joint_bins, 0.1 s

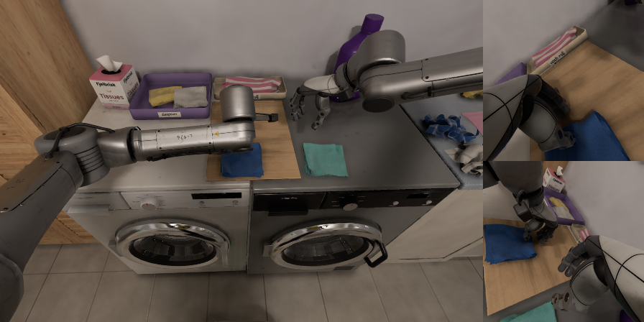R joints 97 69 -108 119 70 -29 40, 640 -178 137, 0 0 -100, 73 68 0, 40, tips 14 23 134, 25 79 135, 7 79 135, -11 79 132. L joints 64 28 -71 100 31 -87 86, 678 -3 32, 0 0 -100, -100 -5 0, 34, tips 14 -22 135, 25 -72 135, 6 -72 135, -11 -73 132. Torso joints 703. Base. Head 0 49. Camera 135 -1 548, 66 0 -76, 0 -100 0

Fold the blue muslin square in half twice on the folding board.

128 128 128 128 128 128 128 99 128 128 128 128 128 128 128 128 128 128 128 128 129 128 130 129 131 126 127 76 128 128 128 128 127 128 128 126 128 128 127 128 128 128 128 128 128 128
